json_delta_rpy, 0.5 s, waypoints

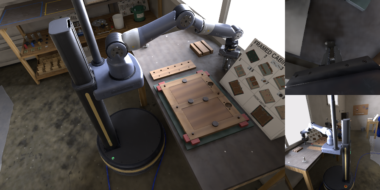R 710 -103 29, 0 0 -100, -65 76 0, 14. Base. Camera -22 -867 846, 14 66 -74, 94 -31 -10

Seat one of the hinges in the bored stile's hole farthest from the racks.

{"arm": {"position": {"x": -10.2, "y": 6.5, "z": 38.7}, "rotation": {"roll": 0.0, "pitch": 0.0, "yaw": -1.5}, "grip": 0.00}}
